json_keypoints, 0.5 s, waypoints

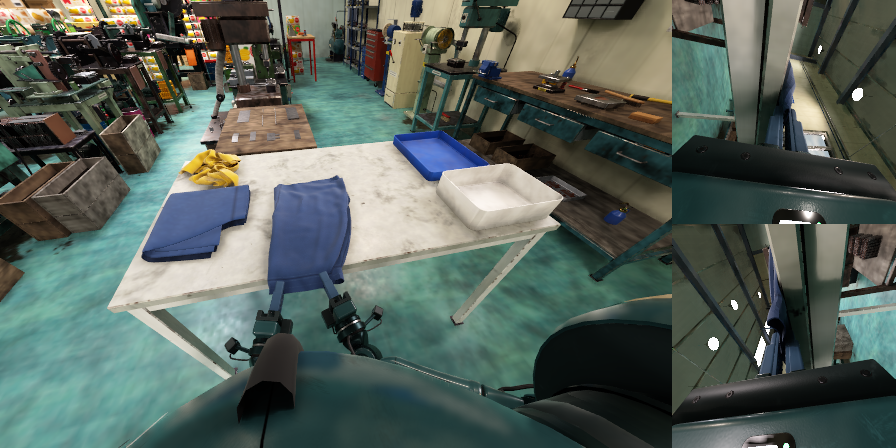R 431 -55 5, 95 26 15, 15 0 -99, 6. L 427 58 4, 96 -26 13, -14 0 99, 5. Base. Head -12 44. Camera 110 -17 509, 70 -15 -69, -21 -98 0
{"right": {"points": [316.2, -86.0, -12.8, 428.8, -54.9, 17.6, 432.7, -54.8, -8.2]}, "left": {"points": [312.0, 89.2, -12.2, 425.0, 57.9, 16.4, 428.5, 58.0, -8.6]}, "base": [0.0, 0.0, 0.000], "head": [-0.211, 0.767]}

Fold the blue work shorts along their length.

{"right": {"points": [314.0, -85.8, -12.3, 427.0, -54.4, 16.3, 430.5, -54.5, -8.6]}, "left": {"points": [312.1, 89.2, -12.2, 425.4, 57.9, 13.9, 428.2, 58.0, -5.9]}, "base": [0.2, 0.0, 0.000]}
